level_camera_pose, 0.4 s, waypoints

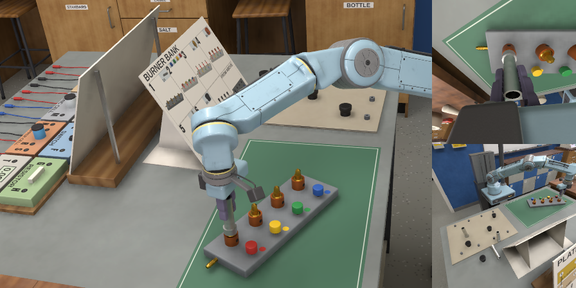R -65 749 962, 0 100 0, 50 0 86, 21. Base. Camera 860, -6 52 85, 99 11 0
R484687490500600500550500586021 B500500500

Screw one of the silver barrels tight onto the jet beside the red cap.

R484687491500600500558500581012
